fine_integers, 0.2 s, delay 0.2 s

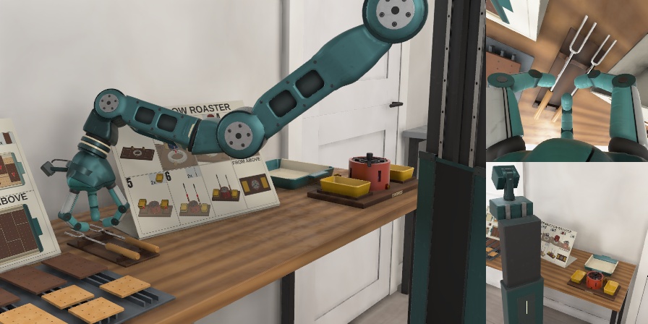R 584 -261 52, -7 -16 -98, -85 -51 14, 31, tips 0 -28 137, 19 11 137, -18 11 137. Base. Camera 637 897 408, -29 -94 -20, -95 30 0
58393,-26052,5167,25847,-14544,325,3097,0,-2824,13674,1896,1095,13660,-1838,1061,13668,0,0,0

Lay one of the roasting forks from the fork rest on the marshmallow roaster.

58435,-26049,4897,25894,-14532,367,2352,0,-2311,13675,1674,940,13662,-1631,930,13670,25,0,2
